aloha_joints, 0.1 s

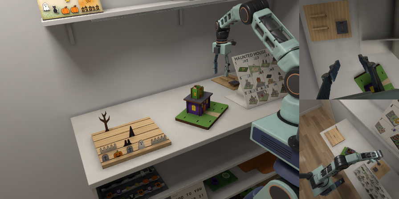R joints 5 49 -17 65 13 68 60, 637 -149 141, -1 0 -100, -99 -16 1, 72. Torso joints 388. Base. Camera -416 768 650, 83 -33 -44, -41 -90 -10
[0.087, 0.862, -0.289, 1.127, 0.232, 1.192, 1.048, 0.52, 0.388, 0.000, 0.000, 0.000]

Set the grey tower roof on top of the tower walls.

[0.174, 0.938, -0.289, 1.013, 0.249, 1.223, 1.014, 0.52, 0.388, 0.000, 0.000, 0.000]
